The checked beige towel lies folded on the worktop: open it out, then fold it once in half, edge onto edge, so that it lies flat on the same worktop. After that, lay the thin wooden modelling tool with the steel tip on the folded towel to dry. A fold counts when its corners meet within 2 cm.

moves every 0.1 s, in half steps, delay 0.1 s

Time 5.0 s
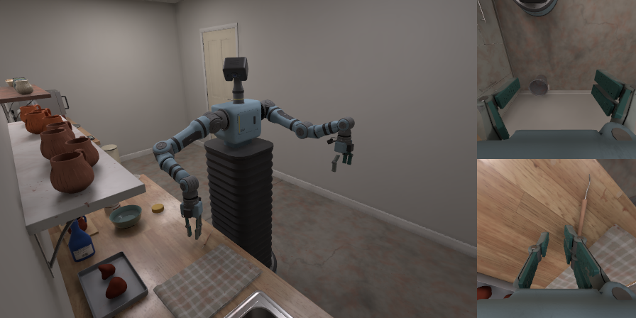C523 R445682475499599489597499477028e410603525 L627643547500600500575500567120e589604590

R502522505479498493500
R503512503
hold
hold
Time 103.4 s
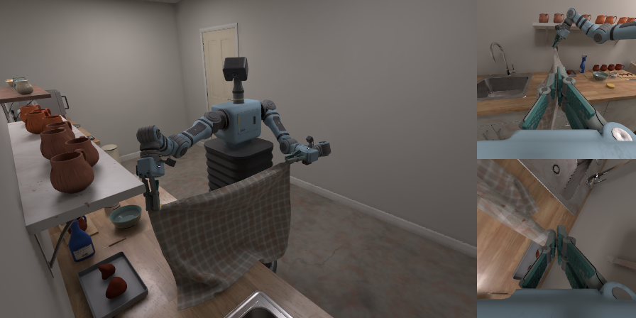C523 R428612424508584447486448416002e429592507 L551615509416500446446500584002e567627589

R463566554533408563500 L462570551497522507500
R466564553532410560500 L465570550497520507500
R468564553533412554500 L466570548497518507500
R465564554534412546500 L466570548496516509500
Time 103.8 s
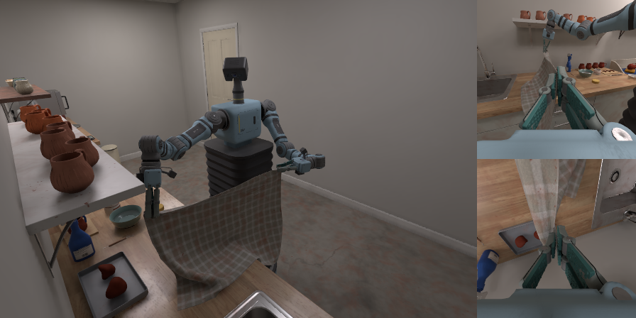C523 R421625434495594466558475422002e427595509 L544629519409494459458500591002e563634593

R464562552534418532500 L468568547497512507500
R466558548534426522500 L470564543497508507500
R470552543532436516500 L474558539498504505500
R476544535527446514500 L479552532499504506500
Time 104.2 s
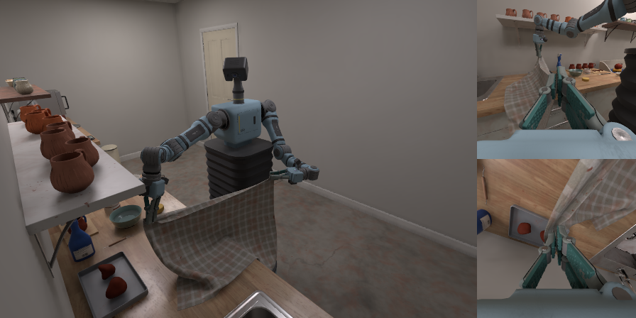C523 R414638444486597482594507466002e423598512 L537643528407486466466500594002e559639598

R481536529521454512500 L483544528499504506500
R485530524518462508500 L488536523
R487524520515472506500 L492528518499502502500
R491518516511480505500 L494520513
